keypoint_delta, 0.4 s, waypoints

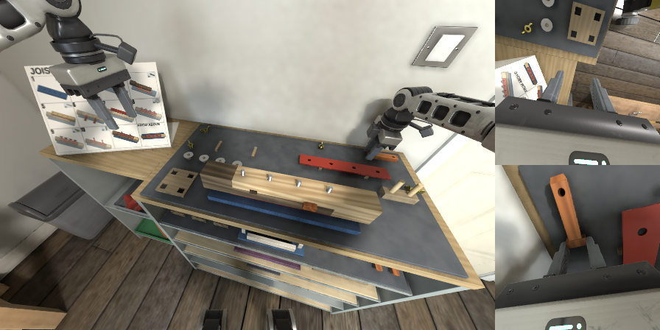R 444 394 457, 4 99 12, -29 12 -95, 31. L -302 201 360, 0 100 0, -26 0 -97, 48. Base. Head 0 45. Camera 421, 0 71 71, 100 0 0

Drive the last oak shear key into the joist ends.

R499487500491503470509495529 L500500500 B500500500
